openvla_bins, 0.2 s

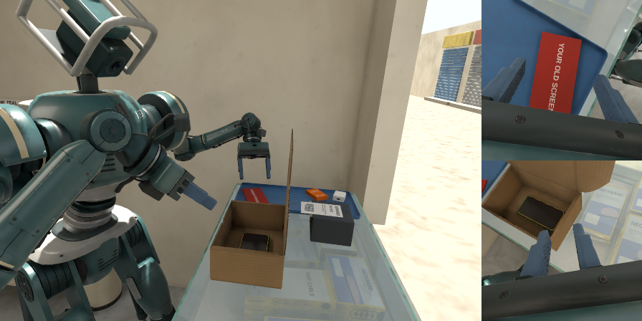R -67 70 562, 62 54 57, 51 27 -82, 30. L 52 54 1094, 6 95 -30, -99 2 -14, 87. Base. Camera 466, 3 -95 -30

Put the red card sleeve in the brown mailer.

128 128 128 128 128 128 69 128 127 148 128 127 128 203 128 128 128
